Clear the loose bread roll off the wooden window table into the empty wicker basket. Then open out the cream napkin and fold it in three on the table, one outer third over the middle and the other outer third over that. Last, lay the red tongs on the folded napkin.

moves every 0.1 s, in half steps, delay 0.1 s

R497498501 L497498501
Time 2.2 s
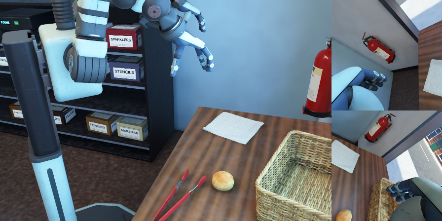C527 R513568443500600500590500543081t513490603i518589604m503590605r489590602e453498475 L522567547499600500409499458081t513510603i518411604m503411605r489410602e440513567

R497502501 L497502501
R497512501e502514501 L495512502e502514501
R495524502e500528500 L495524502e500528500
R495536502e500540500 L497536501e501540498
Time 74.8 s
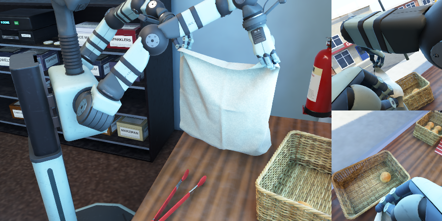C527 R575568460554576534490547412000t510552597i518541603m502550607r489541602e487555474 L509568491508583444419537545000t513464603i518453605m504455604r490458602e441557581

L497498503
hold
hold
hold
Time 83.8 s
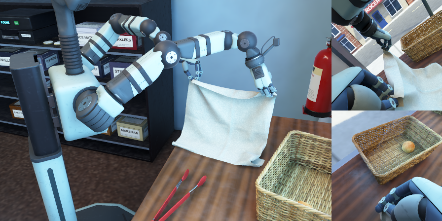C527 R590609499557574536492549413000t510551597i518541603m502550607r489541602e496571490 L522609525517595475405523522000t513464603i518453605m504455604r490458602e442565593

hold
hold
hold
hold
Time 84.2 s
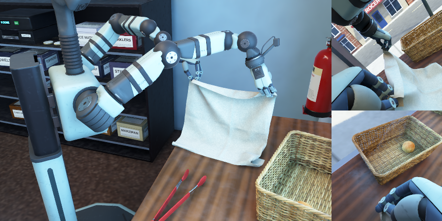C527 R590609499557574536492549413000t510551597i518541603m502550607r489541602e496571490 L522609525517595475405523522000t513464603i518453605m504455604r490458602e442565593

hold
R495496498 L498496499
R490478482 L495474487494506499500
R485460465499500502500 L489450471487514499500
R480452456498500504500 L487438466486516498500
R480450456498500504500 L487440466486516498500
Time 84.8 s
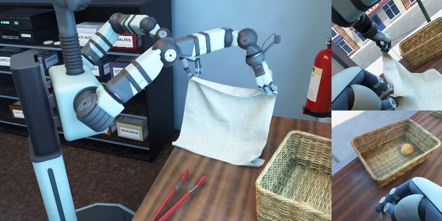C527 R589604494557574536492548413000t510552597i518541603m502550607r489541602e494567487 L521602521516593468407525526000t513464603i518453605m504455604r490458602e441564593

R482452457 L489440466484516497500
R484454458498502504500 L489440466483516499500
R483454455 L488442464485516500500
R481458454501500503500 L489446462486516498500
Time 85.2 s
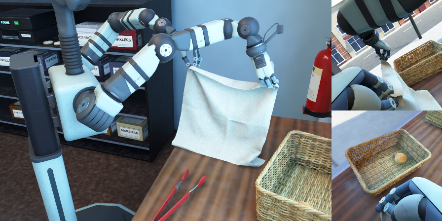C527 R586595486555576535490547412000t510552597i518541603m502550607r489541602e493564484 L519591514513589457410529533000t513464603i518453605m504455604r490458602e441563592

R479462449 L487448461487514499500
R479466449 L486450458487514501500
R480468447 L487452457487516501500e519508478
R480470447 L488456455485516500500
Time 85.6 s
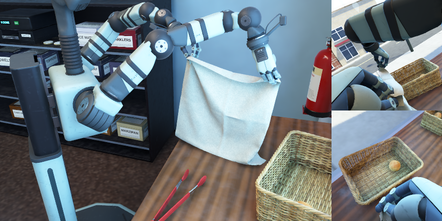C527 R583585474554576535490548413000t510552597i518541603m502551607r489541602e490558478 L517578504507584446415533541000t513464603i518453605m504455604r490458602e444563587

R479472449 L488458455487514501500
R477474448 L485460456486514502500
R478478451 L486466458488514503500
R479484453502500501500 L488474464488516503500
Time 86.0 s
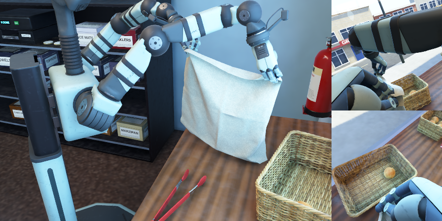C527 R579580462555576535490548413000t510552597i518541603m502551607r489541602e486554472 L514569493499578437419536547000t513464603i518453605m504455604r490458602e447563582

R480492456504500502500 L489484466487516505500
R482496457504500502500 L489492466489516506500
R481498459505500502500 L489494466489516506500
R483498464506498501500 L489496471489514506500
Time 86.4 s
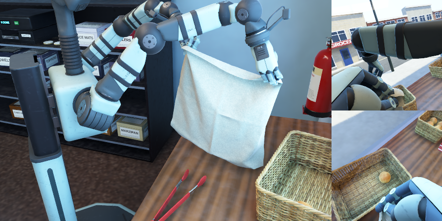C527 R576578453554576537489549414000t510552597i518541603m502551607r489541602e484552467 L512566486489573432423537552000t513464603i518453605m504455604r490458602e449565578

R488498477 L492498483494508504500
hold
L495498502
hold
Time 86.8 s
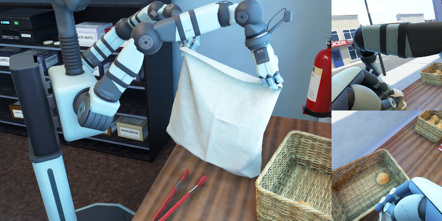C527 R575578447553575539490552415000t510551597i518541603m502551607r489541602e483551463 L511566482482569430426538555000t513464603i518453605m504455604r490458602e452567575

hold
hold
hold
R498514505 L498514505
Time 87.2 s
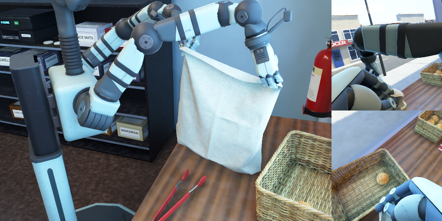C527 R575578448553575539490552415000t510551597i518541603m502551607r489541602e483551463 L511566482483569430426538555000t513464603i518453605m504455604r490458602e452567575

R500528511 L499528508
R501534512 L500534511
R501532512 L501532512
R503524519 L500528515503496497500
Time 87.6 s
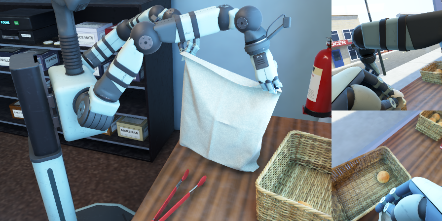C527 R575584449553575539490552415000t510551597i518541603m502551607r489541602e482550462 L512572483483569430426538555000t513464603i518453605m504455604r490458602e453571579

R505518528498502499500 L500522524506490496500
R507512538496502498500 L500516533509486495500
R507508543 L502514538510484493500
R509506544496500498500 L504512539512484492500
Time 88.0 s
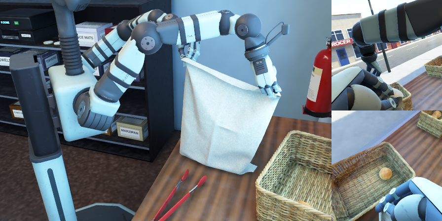C527 R577588456554575538489550414000t510551597i518541603m502551607r489541602e484551465 L513577489490573432423537551000t513464603i518453605m504455604r490458602e450570585

R510506542 L505512537512484492500
R510506542498500499500 L503512537511484494500
R509504544 L503514537513482495500e487492514
R511502544498500499500 L504512535514484498500
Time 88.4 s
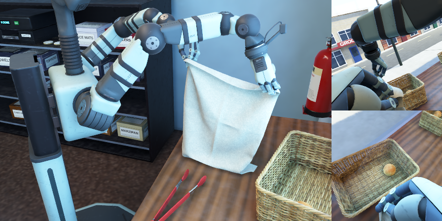C527 R580590465554576536490549413000t510552597i518541603m502551607r489541602e486554471 L515580497502579438418537545000t513463603i518453605m504455604r490458602e446567589

R509502544 L502514534513486499500
R509502544 L503514537513486499500
R509502544 L503514537513484499500
R509502544 L504514535513484499500
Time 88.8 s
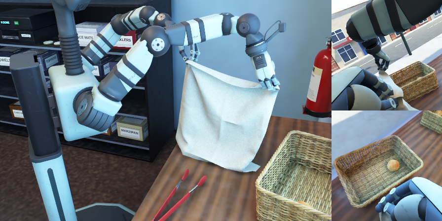C527 R582591474555576536490548413000t510552597i518541603m502551607r489541602e488557476 L516583504508584446415534540000t513463603i518453605m504455604r490458602e444565590

R508502541 L503512532512488499500
R502500525 L500508520507492499500
hold
R496498500
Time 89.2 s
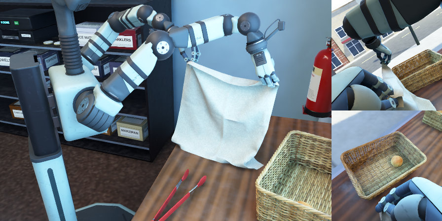C527 R585592482554576536490548413000t510552597i518541603m502551607r489541602e491561481 L518586510513588454411531534000t513463603i518453605m504455604r490458602e441563591

R496498498
hold
hold
hold
